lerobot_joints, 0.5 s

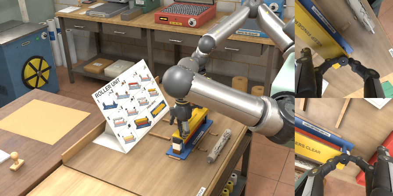R joints 128 23 -127 109 -60 25 -129, 506 -126 982, 0 0 -100, 51 -86 0, 20, tips 0 -19 144, 23 88 141, 0 19 146, -23 86 141. L joints 121 30 -114 116 -71 20 129, 467 129 982, 0 0 -100, -71 71 0, 20, tips 0 18 144, 23 -88 141, 0 -19 146, -23 -87 141. Torso joints 700. Base. Camera -53 1201 1825, 47 -73 -49, -86 -51 -5
{"right_j1.pos": 127.6, "right_j2.pos": 22.9, "right_j3.pos": -127.0, "right_j4.pos": 109.2, "right_j5.pos": -59.7, "right_j6.pos": 25.4, "right_j7.pos": -129.0, "right_grip.pos": 16, "right_thumb_x.pos": 0.0, "right_thumb_y.pos": -18.6, "right_thumb_z.pos": 144.2, "right_index_x.pos": 23.0, "right_index_y.pos": 87.7, "right_index_z.pos": 140.7, "right_middle_x.pos": 0.0, "right_middle_y.pos": 18.8, "right_middle_z.pos": 146.0, "right_ring_x.pos": -23.0, "right_ring_y.pos": 86.2, "right_ring_z.pos": 141.0, "left_j1.pos": 120.6, "left_j2.pos": 29.9, "left_j3.pos": -114.2, "left_j4.pos": 116.3, "left_j5.pos": -70.8, "left_j6.pos": 19.7, "left_j7.pos": 129.2, "left_grip.pos": 16, "left_thumb_x.pos": 0.0, "left_thumb_y.pos": 18.1, "left_thumb_z.pos": 144.3, "left_index_x.pos": 23.0, "left_index_y.pos": -88.0, "left_index_z.pos": 140.7, "left_middle_x.pos": 0.0, "left_middle_y.pos": -19.3, "left_middle_z.pos": 146.0, "left_ring_x.pos": -23.0, "left_ring_y.pos": -87.0, "left_ring_z.pos": 141.1, "t1.pos": 699.8, "forward.pos": 0.0, "left.pos": 0.0, "turn_left.pos": 0.0}

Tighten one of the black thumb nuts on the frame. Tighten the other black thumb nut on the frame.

{"right_j1.pos": 124.4, "right_j2.pos": 24.6, "right_j3.pos": -122.5, "right_j4.pos": 108.3, "right_j5.pos": -64.3, "right_j6.pos": 24.1, "right_j7.pos": -97.0, "right_grip.pos": 4, "right_thumb_x.pos": 0.0, "right_thumb_y.pos": 14.6, "right_thumb_z.pos": 124.6, "right_index_x.pos": 23.0, "right_index_y.pos": 80.0, "right_index_z.pos": 144.4, "right_middle_x.pos": 0.0, "right_middle_y.pos": -29.2, "right_middle_z.pos": 112.2, "right_ring_x.pos": -23.0, "right_ring_y.pos": 79.2, "right_ring_z.pos": 145.0, "left_j1.pos": 123.1, "left_j2.pos": 28.7, "left_j3.pos": -117.3, "left_j4.pos": 116.3, "left_j5.pos": -68.0, "left_j6.pos": 21.1, "left_j7.pos": 95.4, "left_grip.pos": 4, "left_thumb_x.pos": 0.0, "left_thumb_y.pos": -15.3, "left_thumb_z.pos": 124.7, "left_index_x.pos": 23.0, "left_index_y.pos": -89.2, "left_index_z.pos": 140.1, "left_middle_x.pos": 0.0, "left_middle_y.pos": 29.5, "left_middle_z.pos": 112.2, "left_ring_x.pos": -23.0, "left_ring_y.pos": -83.8, "left_ring_z.pos": 142.8, "t1.pos": 700.5, "forward.pos": 0.2, "left.pos": 0.0, "turn_left.pos": 0.0}
